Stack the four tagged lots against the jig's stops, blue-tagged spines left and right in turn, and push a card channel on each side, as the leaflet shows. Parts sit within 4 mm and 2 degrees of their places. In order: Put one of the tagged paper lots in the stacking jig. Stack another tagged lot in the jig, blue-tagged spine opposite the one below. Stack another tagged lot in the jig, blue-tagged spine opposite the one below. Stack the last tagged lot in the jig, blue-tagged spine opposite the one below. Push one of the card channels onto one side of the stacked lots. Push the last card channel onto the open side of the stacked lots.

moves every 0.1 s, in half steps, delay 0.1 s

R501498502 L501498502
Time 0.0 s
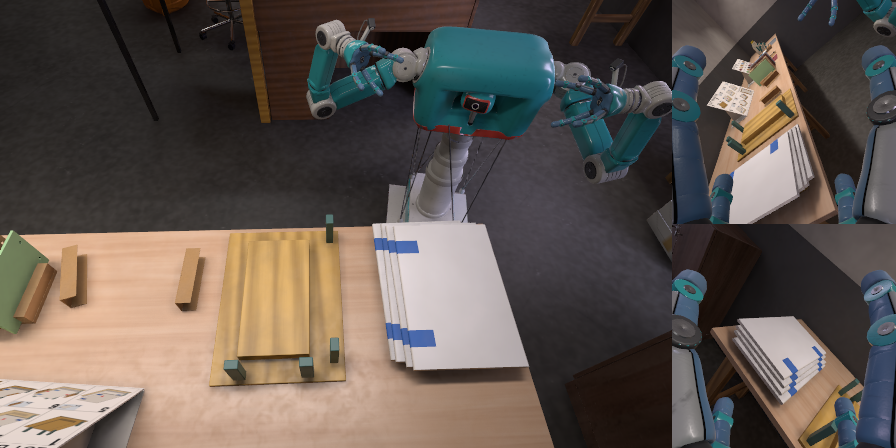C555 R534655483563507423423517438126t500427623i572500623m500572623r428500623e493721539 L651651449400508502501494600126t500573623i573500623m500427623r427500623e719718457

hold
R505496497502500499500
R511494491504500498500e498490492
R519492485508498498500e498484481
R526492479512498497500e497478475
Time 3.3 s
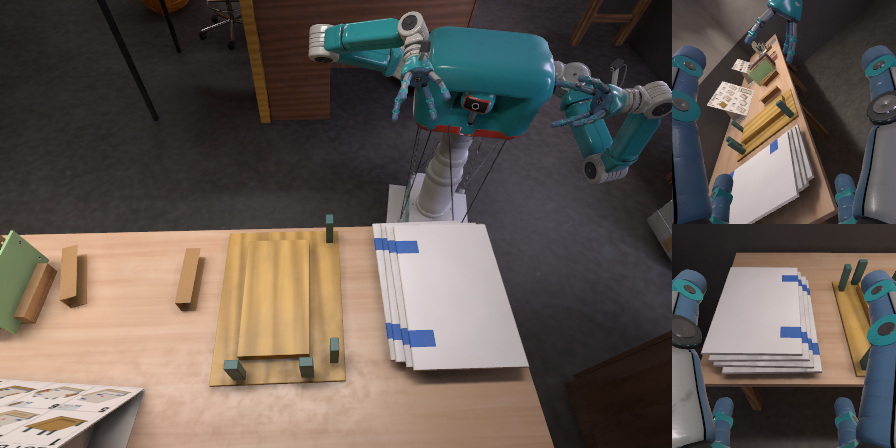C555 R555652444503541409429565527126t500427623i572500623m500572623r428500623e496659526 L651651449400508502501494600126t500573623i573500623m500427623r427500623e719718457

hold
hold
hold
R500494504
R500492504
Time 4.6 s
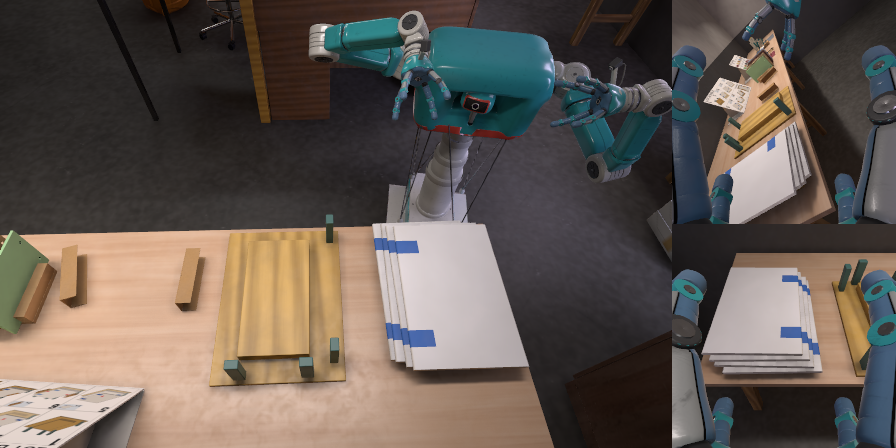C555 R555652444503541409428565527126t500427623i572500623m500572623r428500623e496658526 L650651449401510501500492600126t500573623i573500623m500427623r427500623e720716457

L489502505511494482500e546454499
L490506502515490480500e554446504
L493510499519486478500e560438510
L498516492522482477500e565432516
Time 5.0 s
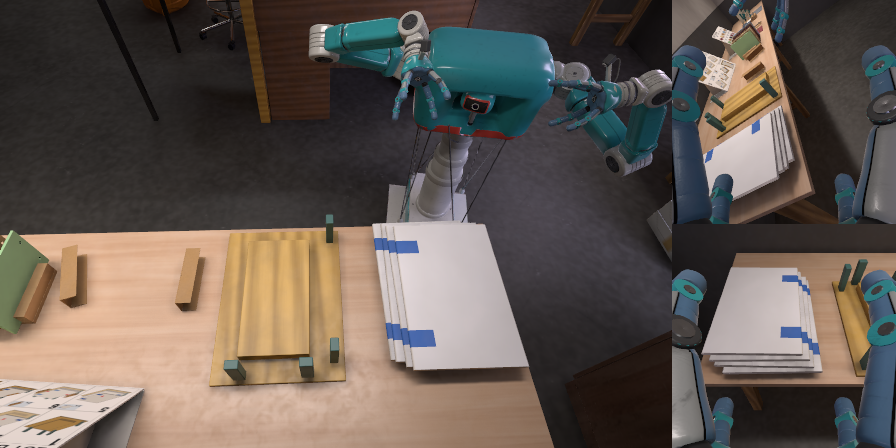C555 R555652444503541409428565527126t500427623i572500623m500572623r428500623e496659526 L648653449403524497492482598126t500573623i573500623m500427623r427500623e730707457

L507518486524476476500e568428524
L514522478528472479500e568424533
L525522473529468482500e568426542
L536522468531464486500e564432548
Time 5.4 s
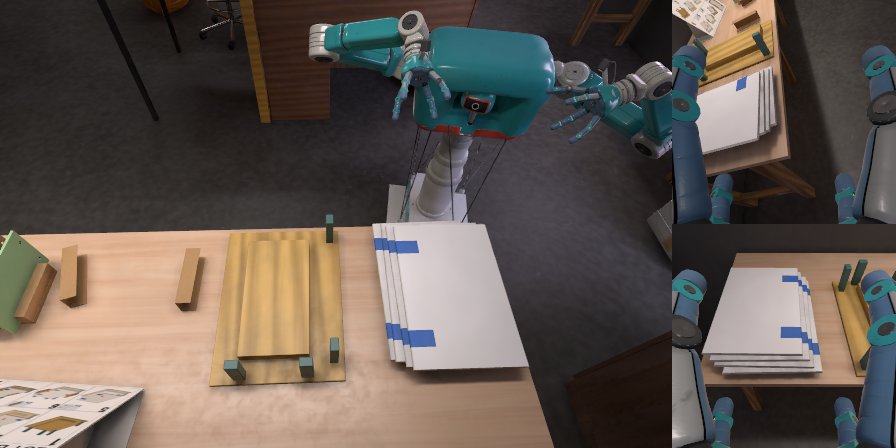C555 R555652444503541409428565527126t500427623i572500623m500572623r428500623e496658526 L650658445410541486470467589126t500573623i573500623m500427623r427500623e744692462

Re501498502 L543518465530462488500e557436553
L549514464527462492500e555442556
L555512466525462497500e546450556
L556508470524464500500e541458556
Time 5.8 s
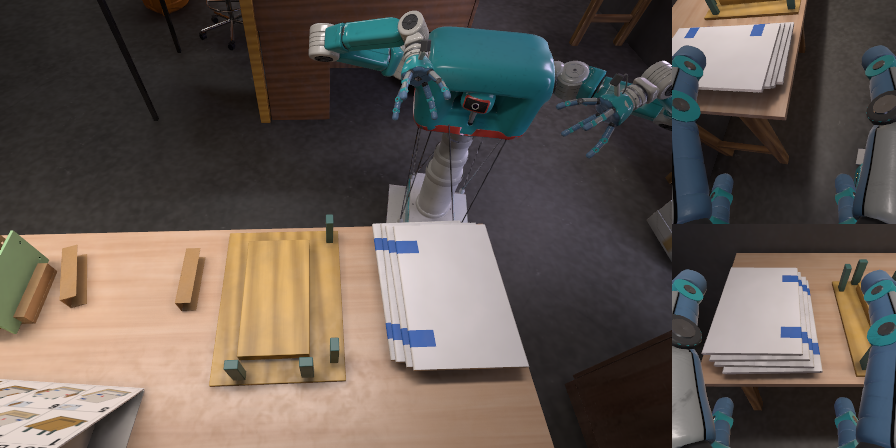C555 R555652444503541409428565527126t500427623i572500623m500572623r428500623e496658527 L660663437420552471445452568126t500573623i573500623m500427623r427500623e757678474

L553506476520468500500e531466548
L544502480514474502500e523474540
L534500487510480502500e516482530
L521500493507488501500e510492517
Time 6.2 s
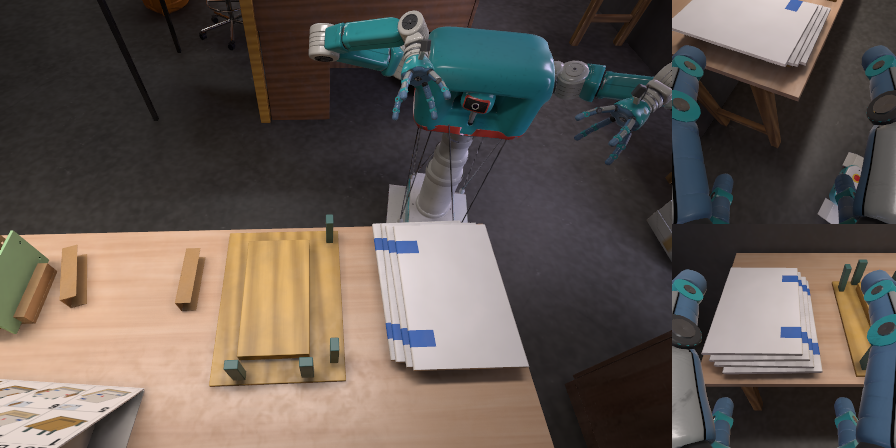C555 R555652444503541409428565527126t500427623i572500623m500572623r428500623e496658527 L671665431426555461433443547126t500573623i573500623m500427623r427500623e764670484

L510498498503494501500
L503496501500498500500
hold
hold
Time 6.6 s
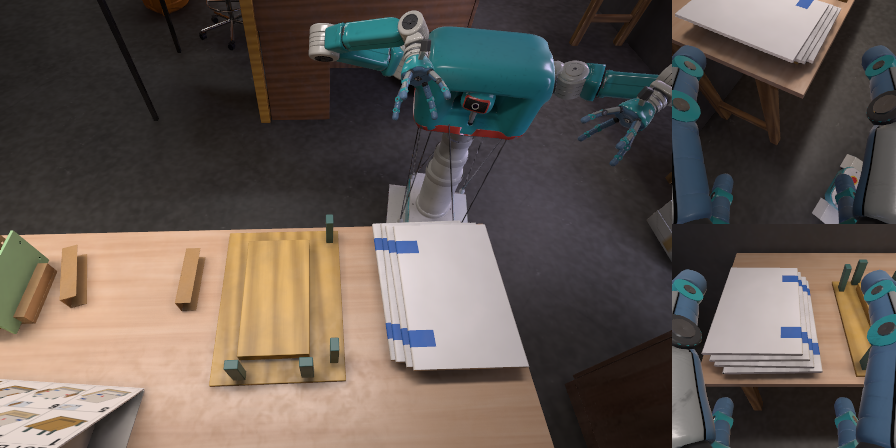C555 R555652444503541409428565527126t500427623i572500623m500572623r428500623e496658527 L673665430428556459431442543126t500573623i573500623m500427623r427500623e766669487

hold
hold
hold
L499494503
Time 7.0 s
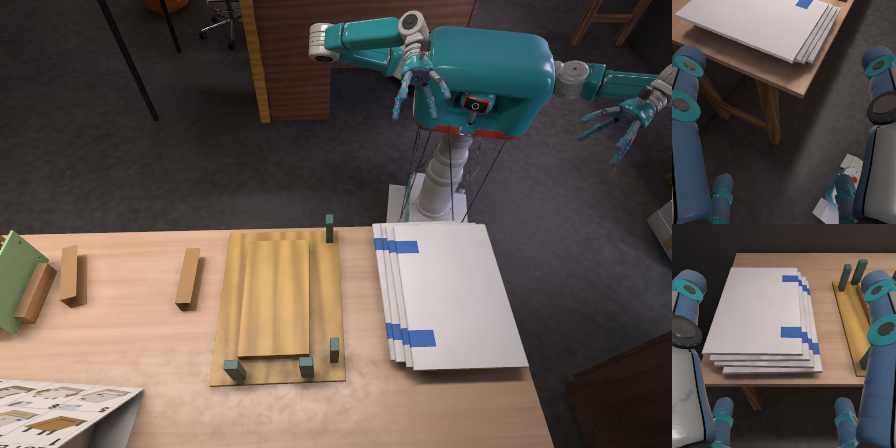C555 R555652444503541409428565527126t500427623i572500623m500572623r428500623e496658527 L673665430428556460431442543126t500573623i573500623m500427623r427500623e765669487

hold
L501494502
hold
hold
B500500499
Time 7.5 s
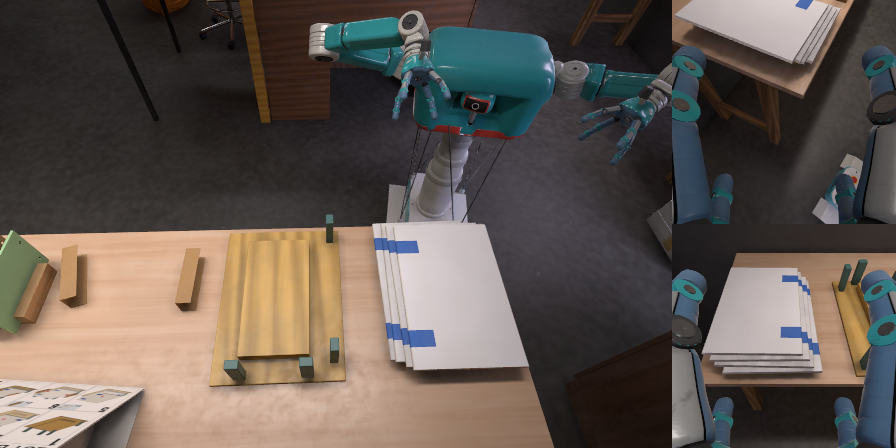C555 R555652444503541409428565527126t500427623i572500623m500572623r428500623e496658527 L673664430427556460431442543126t500573623i573500623m500427623r427500623e765669487

B502500494
B504500485
B507500474
B510499464
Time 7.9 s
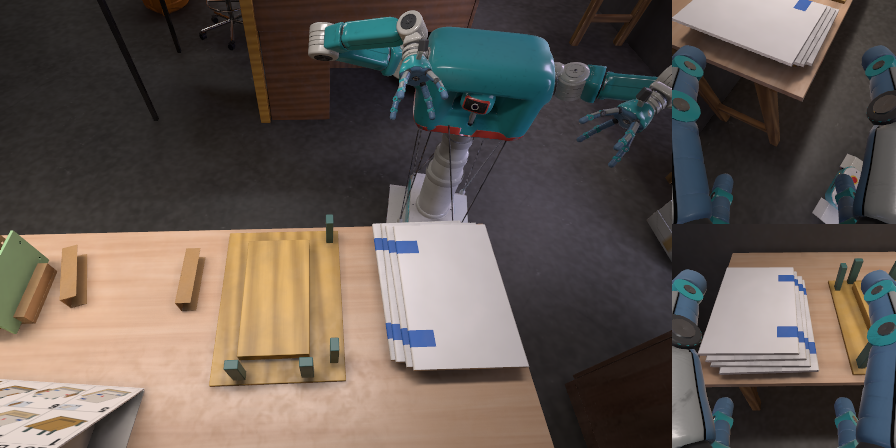C555 R552652445500541409429565529126t500427623i572500623m500572623r428500623e496658528 L670664428426556462432442545126t500573623i573500623m500427623r427500623e764669484

R498498501 L498498501 B512498456
L497500497 B515496449
B517495443
R498498501 B519493442
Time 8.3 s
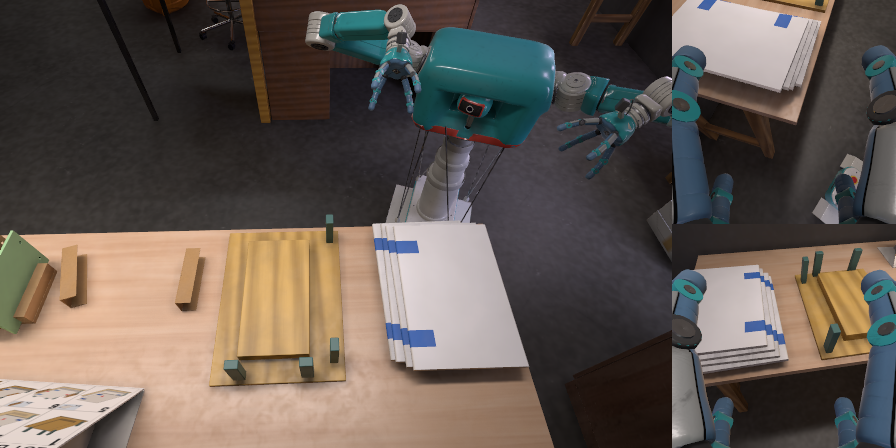C555 R537652454486540410434565539126t500427623i572500623m500572623r428500623e494658542 L650664419421556473440442555126t500573623i573500623m500427623r427500623e753669461

B520491441
R499496503 B522489442
L499496503 B523487442
B524485441
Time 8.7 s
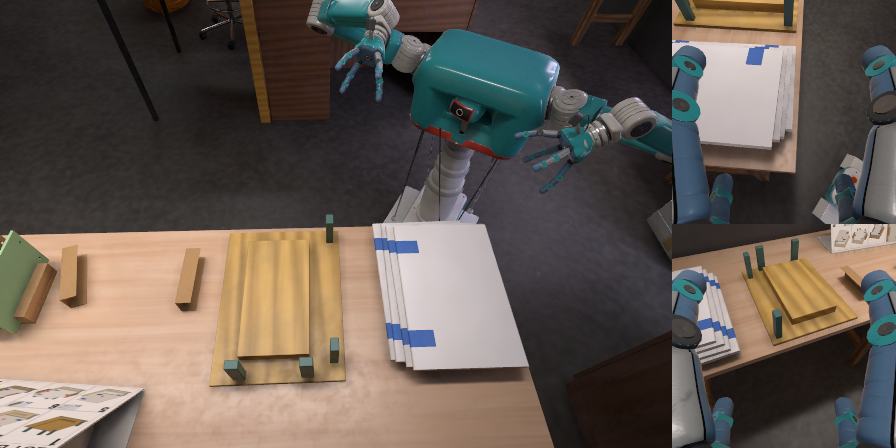C555 R516652470466540415445565553126t500427623i572500623m500572623r428500623e495658566 L619664409417556492454442567126t500573623i573500623m500427623r427500623e729669427

B525483440
B526481441
B525479443
B524477447
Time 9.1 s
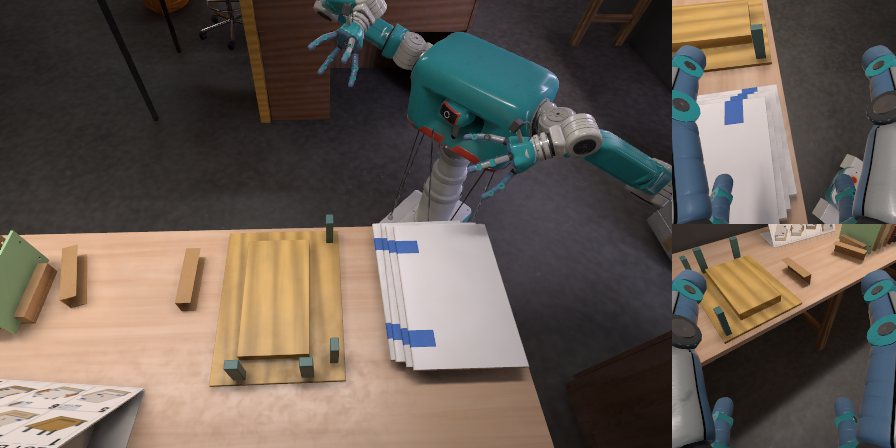C555 R499652489447540426459565564126t500427623i572500623m500572623r428500623e501658588 L584664407418556512471442576126t500573623i573500623m500427623r427500623e696669398

B522475453
B520473459
B517471467
B514470474
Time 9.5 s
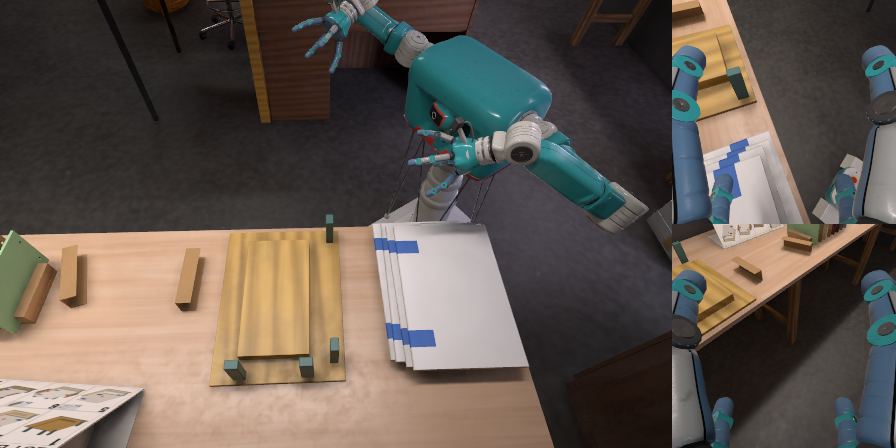C555 R487652508433541438473565571126t500427623i572500623m500572623r428500623e510658605 L555664410422556528487442580126t500573623i573500623m500427623r427500623e661669379

R500496500 L503496501 B511468484
B508467493
R502498499 B505466503
R504496500 L504496500 B502465512
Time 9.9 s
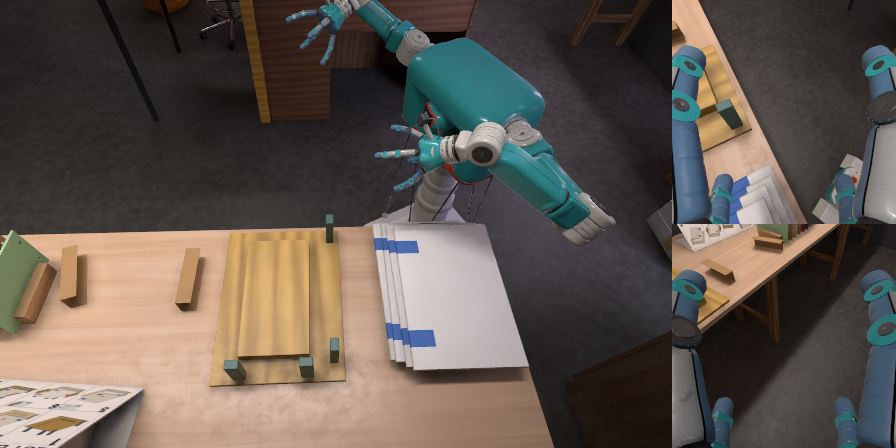C555 R482652517427541445480565574126t500427623i572500623m500572623r428500623e516658613 L540664413425556536495442581126t500573623i573500623m500427623r427500623e640669371

B503464516
R504496500 B509465511
B519465515
B528466519
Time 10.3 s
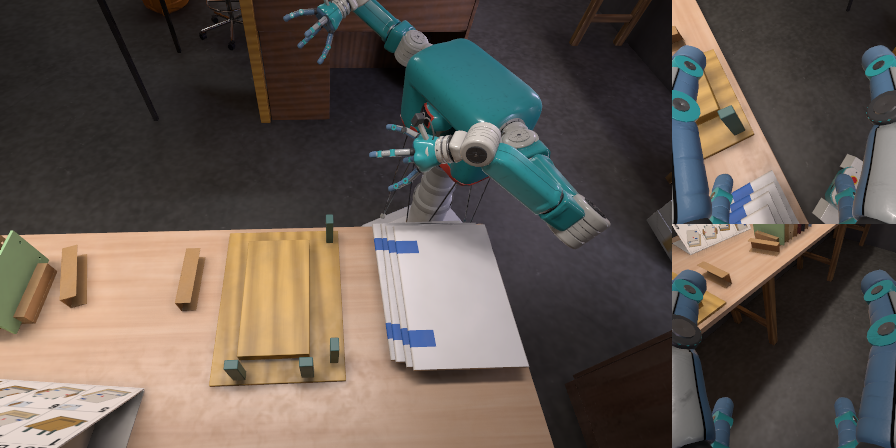C555 R479651517426540445481565574126t500427623i572500623m500572623r428500623e514658612 L536664413425556536496442581126t500573623i573500623m500427623r427500623e635669369

B537467521
B545468522
B552469522
L499498498 B558470522
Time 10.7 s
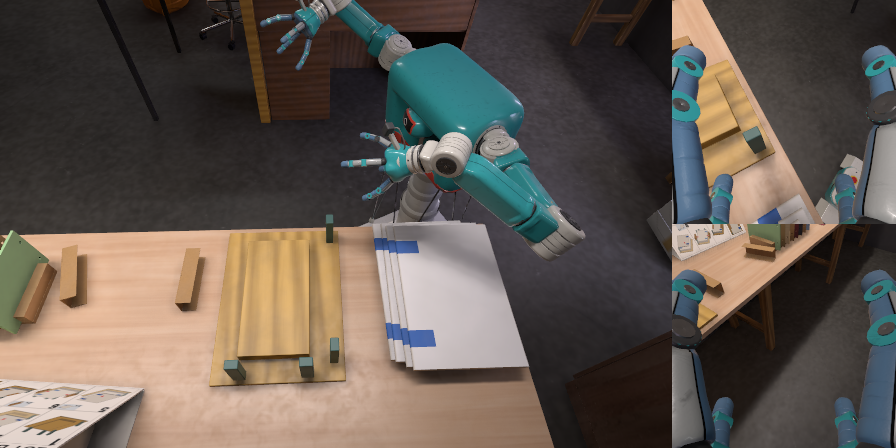C555 R462652509426540446481565574126t500427623i572500623m500572623r428500623e499658606 L519664405425556536496442581126t500573623i573500623m500427623r427500623e620669362

B562471522
B565472522
B567473523
B567474523
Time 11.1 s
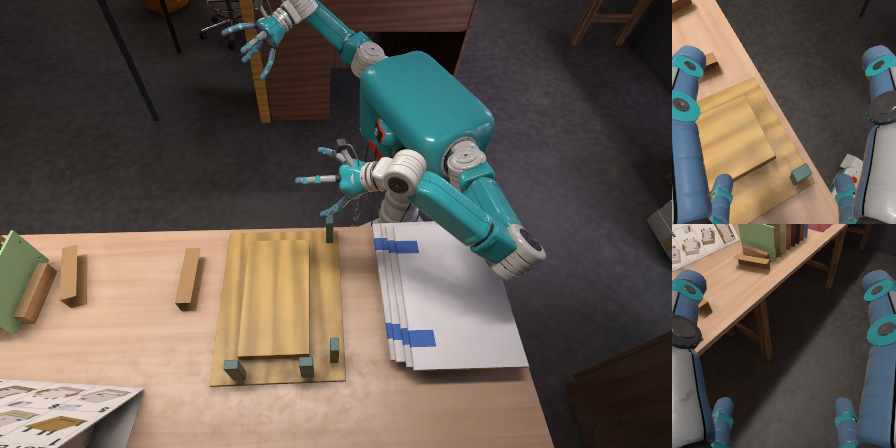C555 R437652497426541446481565574126t500427623i572500623m500572623r428500623e475658594 L493664392425556536496442581126t500573623i573500623m500427623r427500623e595669350

B565476523
B561477523
B557478523
B551478523
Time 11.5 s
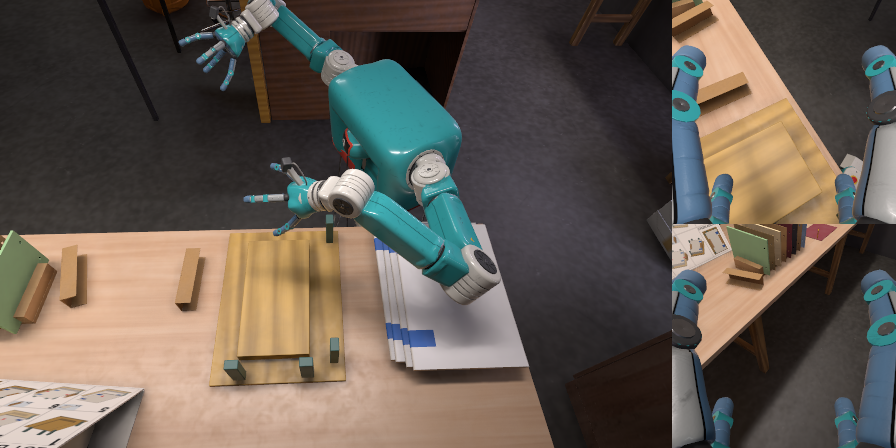C555 R412652485426541446481565574126t500427623i572500623m500572623r428500623e449658581 L468664380425556537496442581126t500573623i573500623m500427623r427500623e570669337

B543479523
B535480523
R507494501 B526480523
B516480523
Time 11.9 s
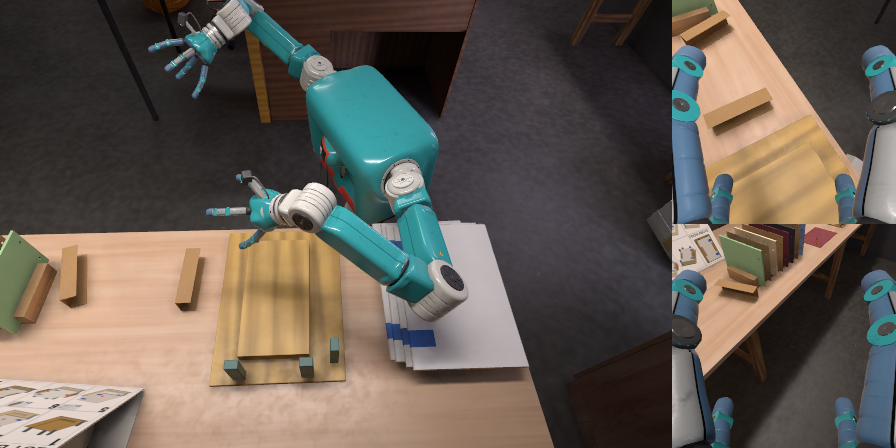C555 R395652477426541446481565574126t500427623i572500623m500572623r428500623e432658573 L452664372426556537496442581126t500573623i573500623m500427623r427500623e552669329

hold
B501480528
B499482521
B499482525
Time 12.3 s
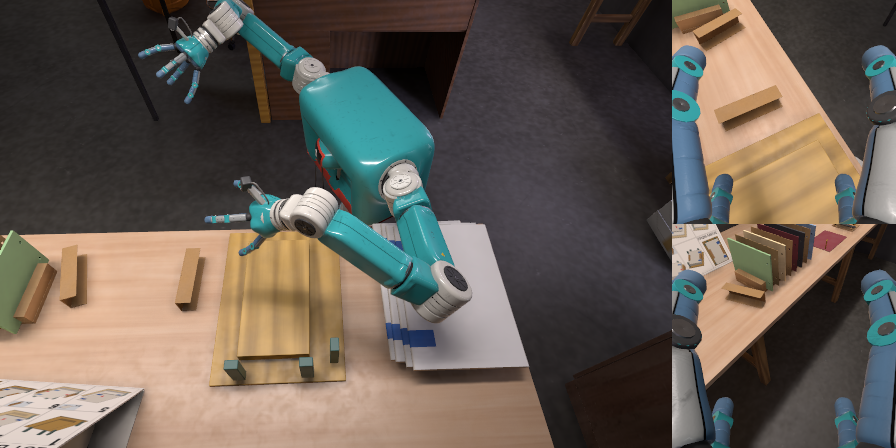C555 R393651470429540443478565573126t500427623i572500623m500572623r428500623e423658567 L453664368424556533493442581126t500573623i573500623m500427623r427500623e553669328

B500483532
B500484539
B500485549
R502498499 L504496498 B501487555
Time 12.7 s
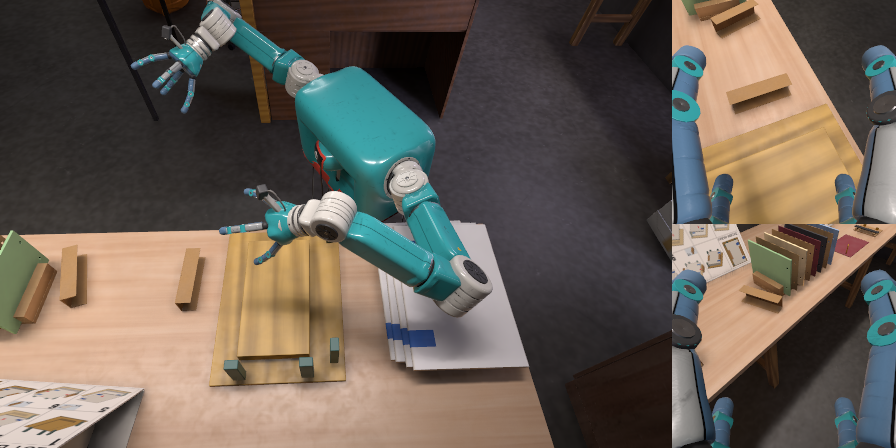C555 R392652458435541436471565571126t500427623i572500623m500572623r428500623e415658559 L462664362421556526485442580126t500573623i573500623m500427623r427500623e563669331

B502488561
B503490569
R502496499500498500500 B503492575
B504494579
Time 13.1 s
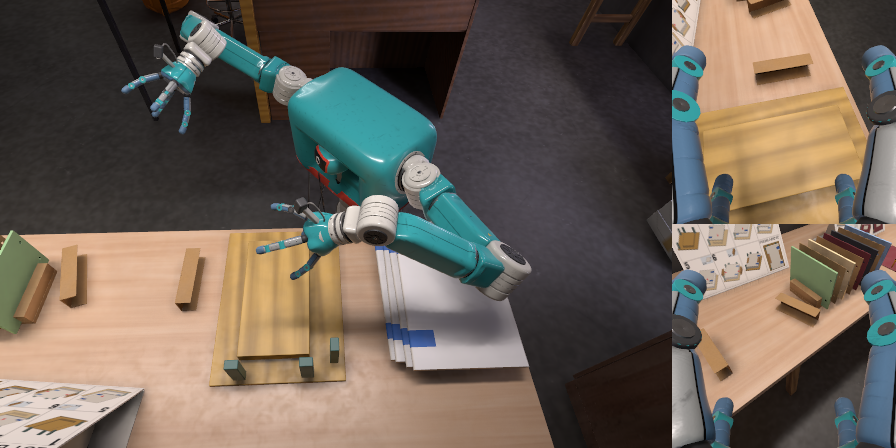C555 R395652435447541426459565565126t500427623i572500623m500572623r428500623e400658539 L480664353418556512472442576126t500573623i573500623m500427623r427500623e585669340

L503498501 B505496582
R499498498 B506499584
B507501587
B507503587
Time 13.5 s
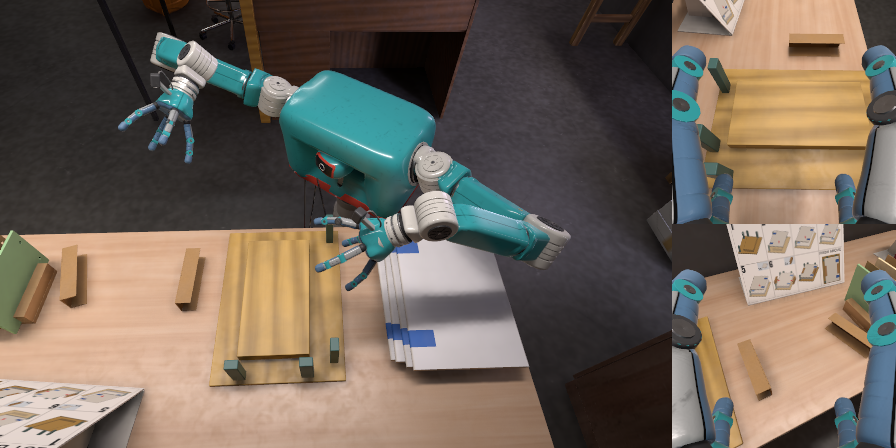C555 R404652406466541415445565553126t500427623i572500623m500572623r428500623e385658510 L507664346417556493455442568126t500573623i573500623m500427623r427500623e610669357

R502496499 B507506585
B508509582
L502496499 B508512576
B508514569
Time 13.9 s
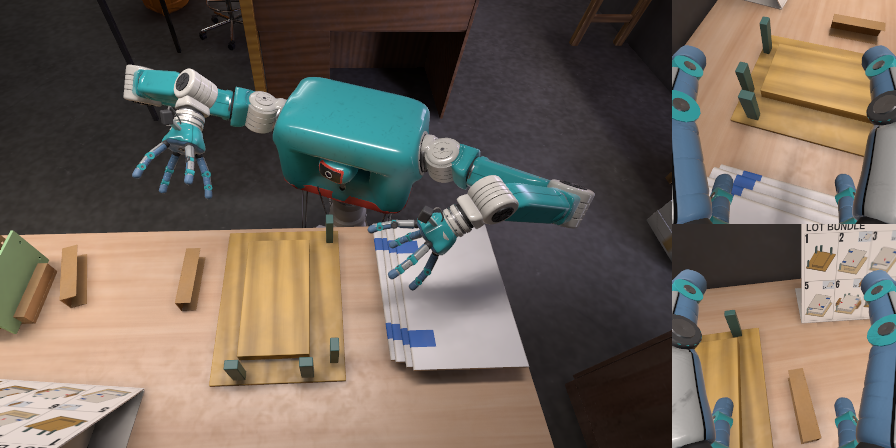C555 R422652376489540409433565537126t500427623i572500623m500572623r428500623e377658471 L536664345422556471439442554126t500573623i573500623m500427623r427500623e634669382

R499498503 B507516561
B505519550
L498498501 B503521542
B502523539
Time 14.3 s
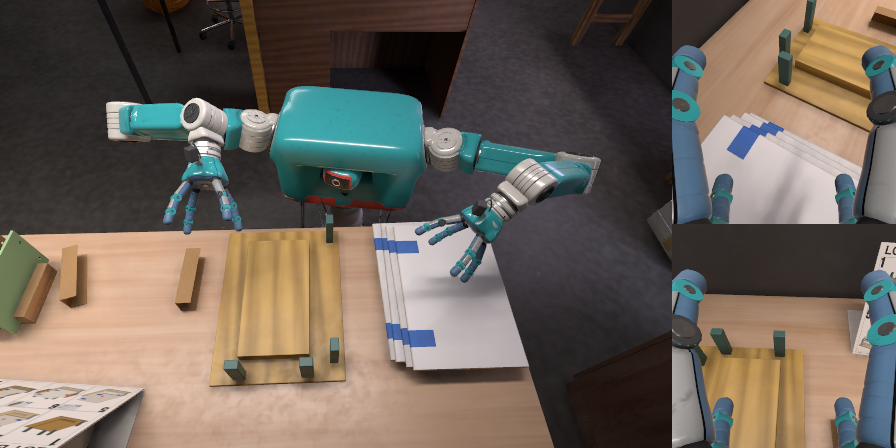C555 R441652353509541409427565522126t500427623i572500623m500572623r428500623e377658436 L560664347430556456429442539126t500573623i573500623m500427623r427500623e648669407

R501496502 B500525532
L499498498 B499526526
B499528527
R500496504 B498529521
